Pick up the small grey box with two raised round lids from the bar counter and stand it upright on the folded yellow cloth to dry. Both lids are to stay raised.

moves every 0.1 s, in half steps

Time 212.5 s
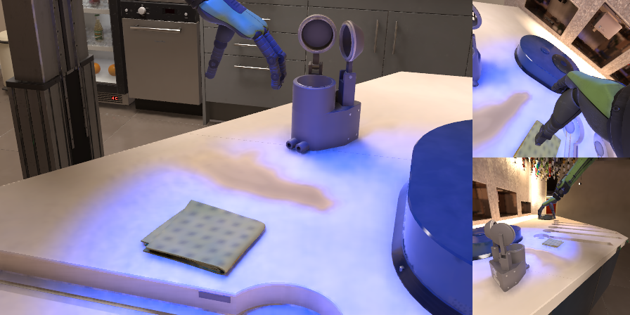C526 R503586502500600500596500471096t515488623i521606624m504606625r487607622e434486530

hold
R497500503500502498500
R492498508503504495500
R484496515505506489500
R476498523508508485500
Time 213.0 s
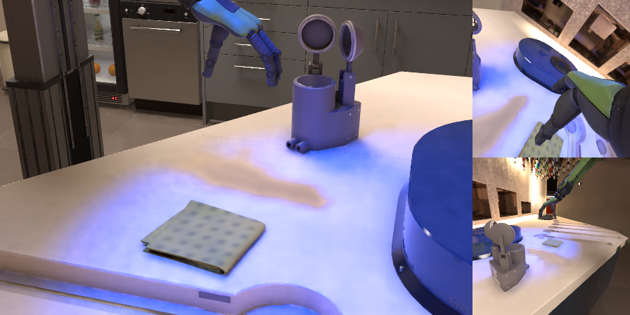C526 R502586505506600502594495467096t515488623i521606624m504606625r487607622e429486529

R469498534511510480500
R467500541512512474500
R470502546513514470500
R474506549514516468500
R480510551516516469500
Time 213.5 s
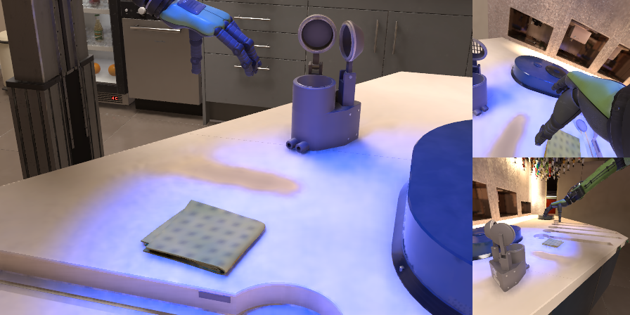C526 R495586517532594511585476454096t515488623i521606624m504606625r487607622e402501524

R487514552515516471500
R494516552515516471500
R501518556515518471500
R511522558515518471500
R520526562517518471500
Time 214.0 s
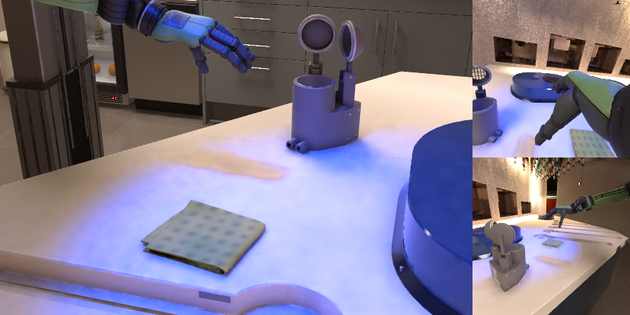C526 R496591532558579516568463437096t515488623i521606624m504606625r487607622e380539532

R532528565519520474500
R543530568520520478500
R555534571523520481500
R565536571525518483500
R572538569526514488500
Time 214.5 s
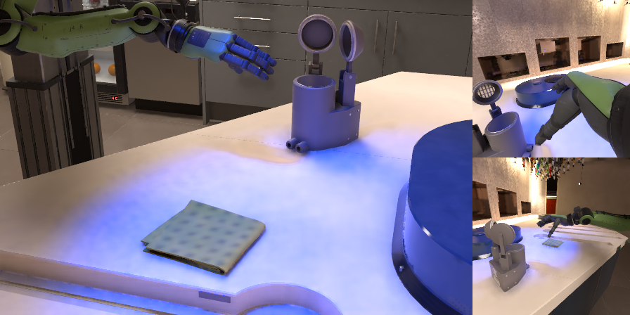C526 R510599550575563519548467419096t515488623i521606624m504606625r487607622e387583566

R573538563525512492500
R567536555524508495500
R557532547519506498500
R543526533515502499500
R530518522511502498500
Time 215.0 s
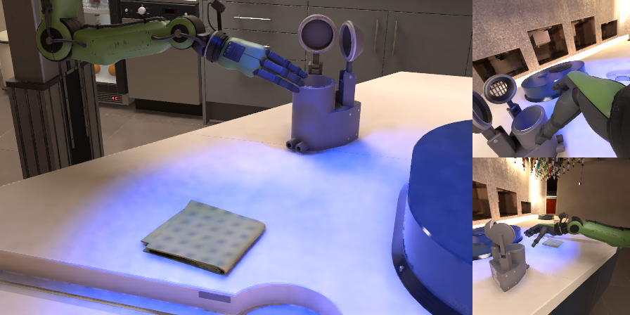C526 R527607563578557525542481411096t515488623i521606624m504606625r487607622e407595590

R516510512506502499500
R505504505
R500500502500500500500
hold
R500500500
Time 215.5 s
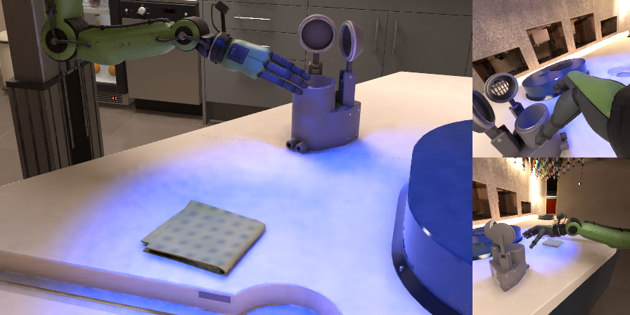C526 R528608564578556526542483411096t515488623i521606624m504606625r487607622e409595592

R505504503
R511510507
R521518513500498500500
R534528521
R539532524500496500500
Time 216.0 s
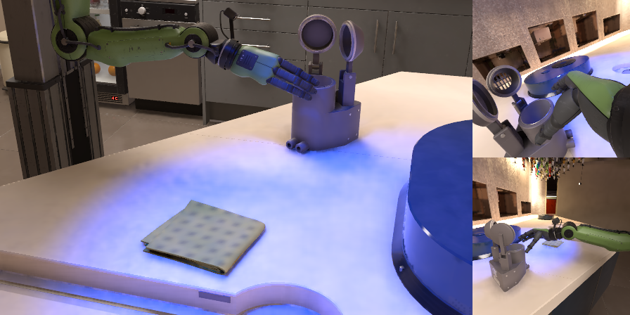C526 R533613567578556527544483412096t515488623i521606624m504606625r487607622e413596596

R540532522
R537528519500498500500
R529522517500498500500
R523518514500498500500
R518514511
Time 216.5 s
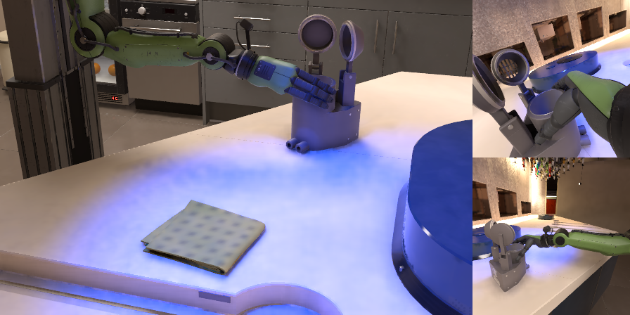C526 R542619572578556529546482413096t515488623i521607624m504606625r487607622e422595600

R511510507
R505508505
R503506505500500502500i499497501
Ri499496501
Ri499497501m500492500r500492500
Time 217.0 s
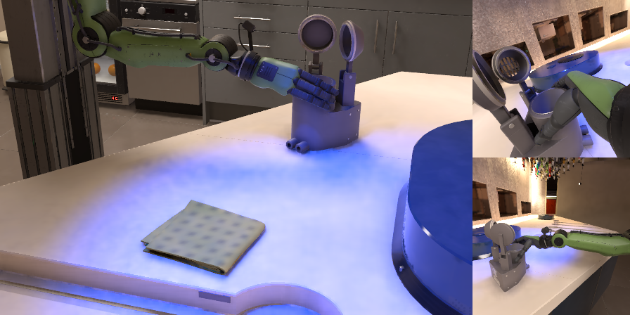C526 R543620572577556529546482413096t515488623i522607624m504606625r487606622e424595601

Rm500488500r500488500
Rm500488500r500488500
Rm500488500r500488500
Rt500506502i499490503m500499500r500498500
Rt500518504i499484504m500498500r500499500
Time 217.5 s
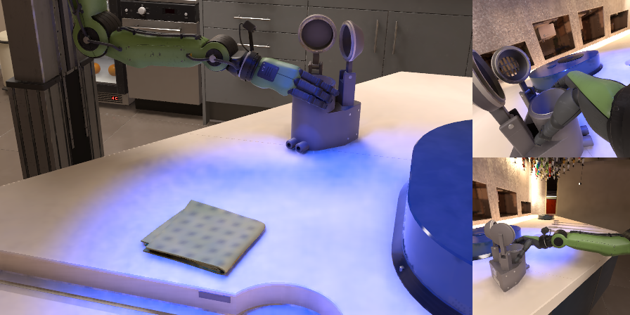C526 R543620572577556529546482413096t515487623i522605624m504595625r487593622e424595601

Rt500531505i499480504m500495500
Rt501533504i499480504m500492500r500496500
Rm500491500r500494500
Rt500527503i498480504m501490500
Rr501495500
hold
Rr501497501
R501498502502500500500
R500488502502500499500
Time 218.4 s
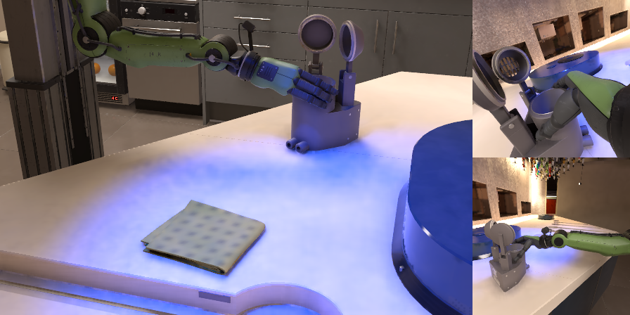C526 R543620572577556529546482413090t515494625i522603625m504594626r488593622e424595600

R500472502503502497500r500495500
R500452502503502495500
R494440499t505527503i498482503
R489438493502502499500
R490446489t508527503i497488502m501489499r502493500
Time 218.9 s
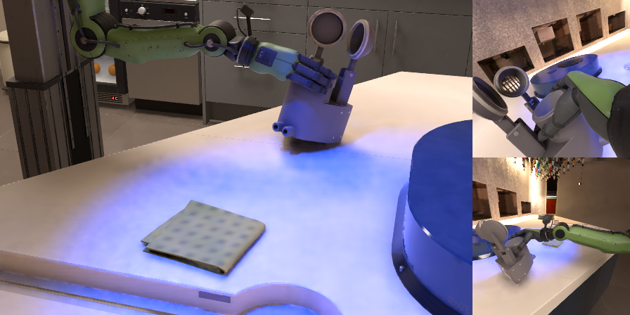C526 R542610571579554529544483412085t512495625i522596627m503595626r486594622e422595599

R492460490500502498500
R494474492i498498500m502486499r502491501
hold
Rt502524502
hold
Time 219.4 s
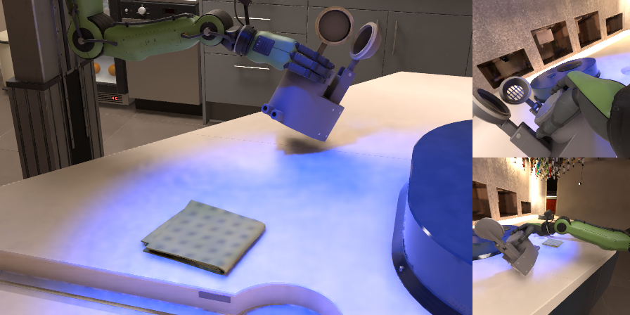C526 R541605569580553528543483412082t516497625i521591627m502596626r487594622e422595598

hold
hold
R497494503
hold
hold
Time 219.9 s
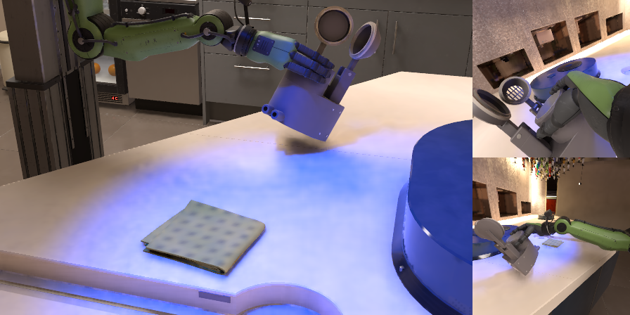C526 R541604569580553529543482412082t515497625i521591627m502596626r487594622e422595598

R497494503t501523502i498498500m503485499
hold
hold
R495488497
R492482490501502502500
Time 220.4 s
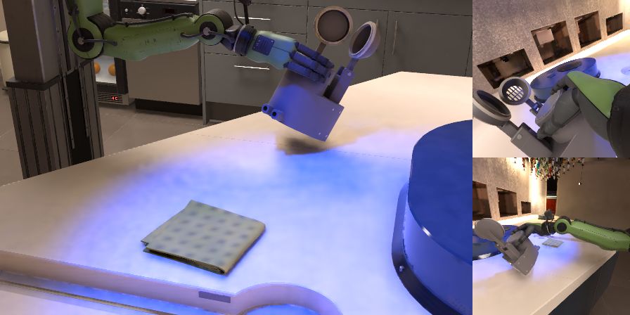C526 R541604569580553528543483412082t514497625i521591627m502596626r487595622e421595598

R487474478500504500500
R482468465500504500500
R473466450500508500500
R468464437500510500500
R461466425500512500500
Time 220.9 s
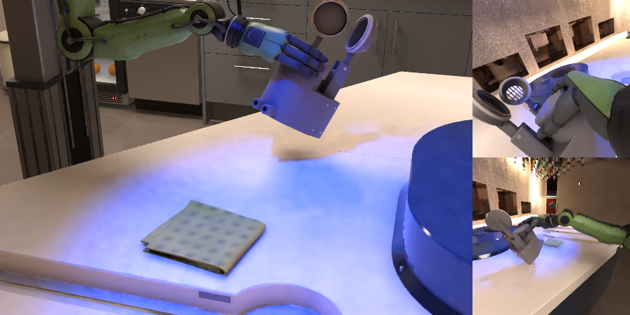C526 R536598559581554525539483410082t514497625i521591627m502596626r487595622e417594587

R457468414500514500500
R454472409500514500500
R453476406500514500500t501523502i498499500m504485499
R453480404500514500500
R453482404500514500500
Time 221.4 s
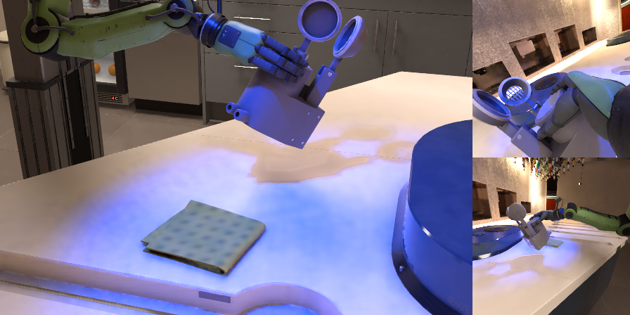C526 R525591534583553514527483405082t514497625i521592627m503596626r487595622e406585564

R453488404500514502500
R453490404500514502500
R453492404500512500500
R453494404500512500500
R455498405502512500500
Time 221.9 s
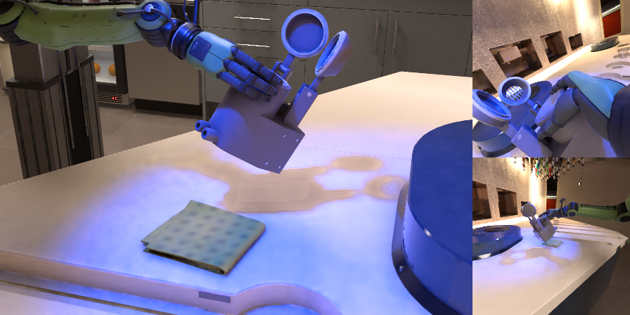C526 R511589504584554504515482403082t513497625i521592627m503596626r487595622e396570547

R454502409500510500500
R458508418500510500500
R464512429500510502500
R472518446
R480520462500504500500
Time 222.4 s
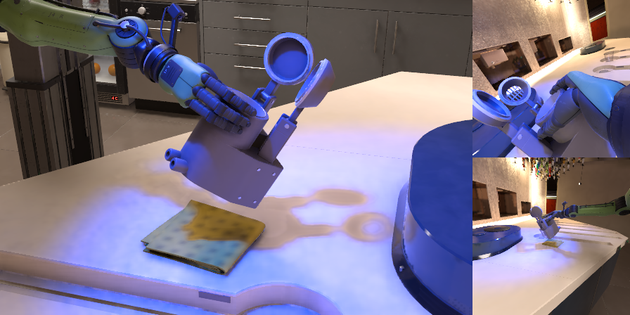C526 R502593484584554497508483402082t513497625i521592627m503596626r487595622e394563541

R488520481t503522502r501490501
R494514492
R496506499
hold
Rr501492501
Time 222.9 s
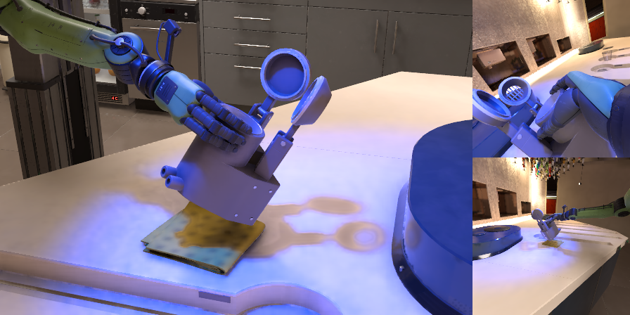C526 R500598479584554496507482402082t514497625i521592627m503596626r487595622e396565542

hold
hold
hold
R495492505
R494492507
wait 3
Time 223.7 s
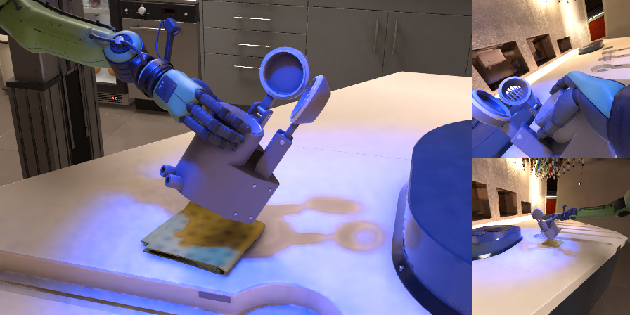C526 R500597479584554496507483402082t514497625i521592627m503596626r487595623e395564542

R497502505
R497512505500498500500
R491518504500496500500
R483518502500496500500
R471514499502494500500
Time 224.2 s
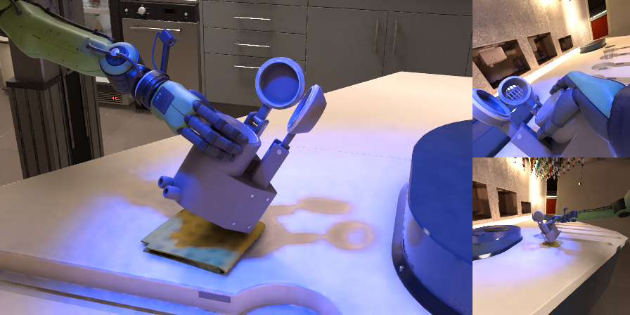C526 R498602479584554499509483402082t514497625i521592627m503596626r487595623e396566543

R462508495502492500500
R456510494502492500500
R456512494502490500500
R456514494501490502500
R460520494501492504500
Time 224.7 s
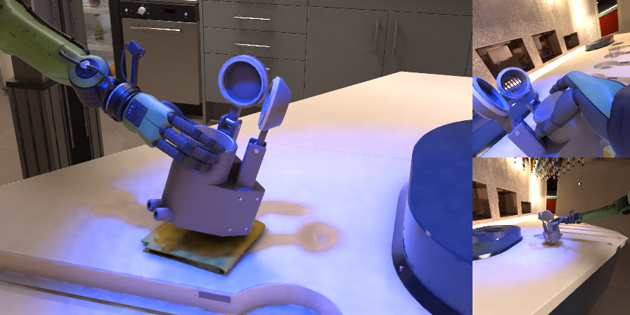C526 R488605477585553506518482403082t516498626i522593627m503597626r487595623e390561541

R462522495501494502500
R464522495503494503500
R471522499t497521502m502484500r501493501
R479518501503496505500
R483516504e491498502
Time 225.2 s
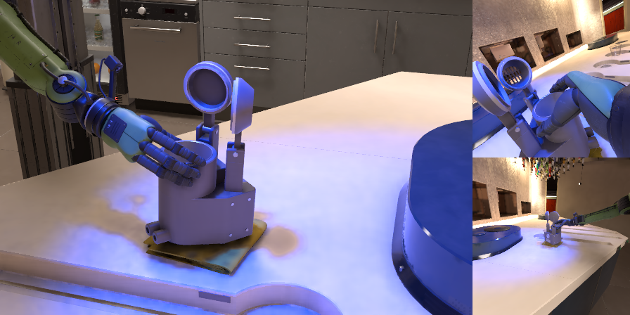C526 R481610475584553509522482404083t516498626i523595627m504598626r486596623e388561541

R486512505
R490506506t497520501i496495501m503482499r502493501
hold
hold
Rt499522502i496493500m502480499r502493501
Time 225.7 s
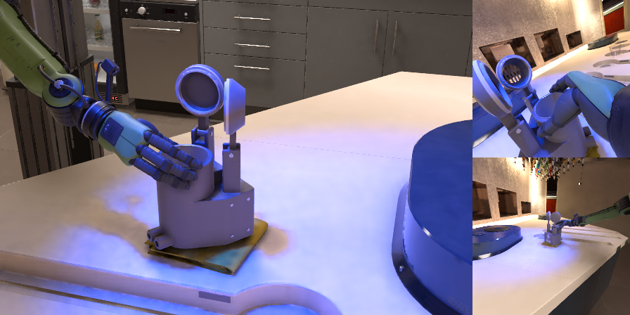C526 R480611474584553509522482404083t515498625i523595627m504598626r487597624e389562542

R497502505501498502500t499516502i497495500m501485500r501495500
R496500507t500506501i499499500m500495500r500499500
R497498505t499500500i500501501m500501500r500501500
R497496505t500498500i500502501m500502500r500502500
Rt500497500i499503500m501503500r500502500
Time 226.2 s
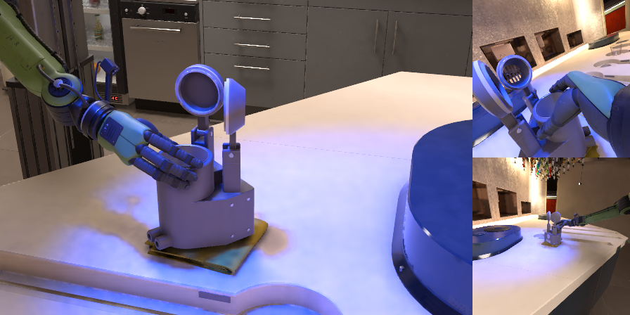C526 R479611475584553510523482404089t514495625i524597627m504601627r487599624e388561541

Rt501497499i499503499m501503500
Ri499503499m501502500
R500500502i499503499m500502500r500500501
R500500502m500501500
R492496500500498500500r500499501
